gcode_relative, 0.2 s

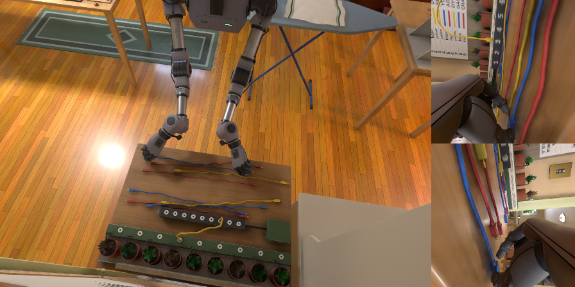R 699 -255 18, 14 -73 -67, 98 3 18, 11, tips 15 28 124, 22 64 125, 5 44 74, -11 40 66, -27 37 59. L 703 254 19, 17 72 -67, -98 8 -17, 11, tips 15 -28 124, 22 -65 125, 5 -43 74, -11 -41 66, -27 -38 59. Base. Camera 1207 130 1158, -48 -4 -87, -14 99 3

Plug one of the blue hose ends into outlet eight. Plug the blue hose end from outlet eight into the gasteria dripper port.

T1 G91 G1 X0.1 Y-0.7 Z-1.0 A0.0 B0.0 C0.0 S10.2
T2 G91 G1 X-0.8 Y0.5 Z-0.4 A0.0 B0.0 C0.0 S11.2
